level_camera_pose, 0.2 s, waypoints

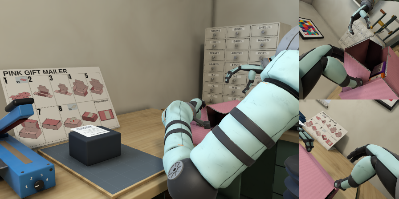R 335 112 962, -49 87 8, -76 -47 45, 62, tips 13 2 104, 18 77 105, 4 76 105. L 187 212 870, 41 65 64, -24 76 -61, 52, tips 13 -7 105, 18 -74 105, 3 -71 105. Base. Camera 1118, 0 17 98, 100 -1 0
R584528491451587508424453545062t500500500i500500500m500500500 L547553468541565564476576439052t500500500i500500500m500500500 B500500500

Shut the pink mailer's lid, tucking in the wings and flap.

R581529487460591511424461552062t500499500 Lt500501500i500504500
